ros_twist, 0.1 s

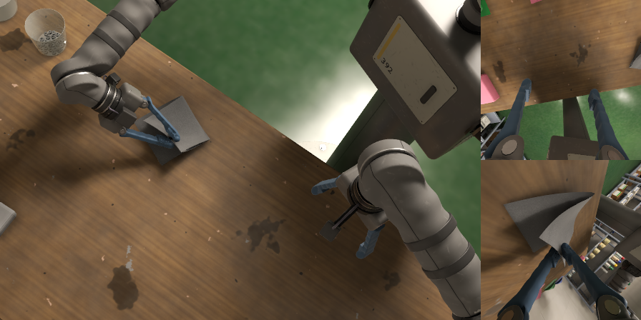R 531 -193 52, -54 57 -61, -81 -19 55, 3. L 379 170 258, 0 0 -100, 3 -100 0, 124. Camera 775 247 1261, -27 -25 -93, -85 52 11

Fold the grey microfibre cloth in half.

right_twist: {linear: {x: 0.000, y: 0.000, z: 0.000}, angular: {x: -0.02, y: 0.03, z: 0.00}}
right_gripper: {position: 0.040}
left_twist: {linear: {x: 0.000, y: 0.000, z: 0.000}, angular: {x: 0.00, y: 0.00, z: 0.00}}
left_gripper: {position: 0.124}
